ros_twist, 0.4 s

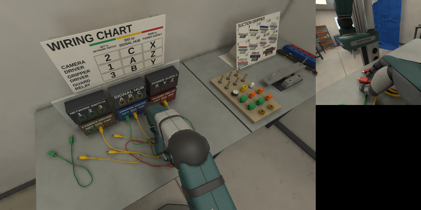R 142 403 13, 48 -61 -64, -79 -62 0, 15, tips 15 25 124, 15 68 125, 6 44 74. Base. Head 63 53. Camera -26 239 692, 28 54 -80, 89 -45 0

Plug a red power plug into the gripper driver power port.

twist: {linear: {x: 0.002, y: 0.000, z: 0.000}, angular: {x: 0.00, y: 0.00, z: 0.00}}
gripper: {position: 0.008}
thumb: {thumb_x: 0.001, thumb_y: 0.015, thumb_z: 0.000}
index: {index_x: 0.001, index_y: -0.011, index_z: 0.000}
middle: {middle_x: 0.000, middle_y: 0.000, middle_z: 0.000}
cmd_vel: {linear: {x: 0.000, y: 0.000}, angular: {z: 0.000}}
head: {pan: 0.00, tilt: 0.00}
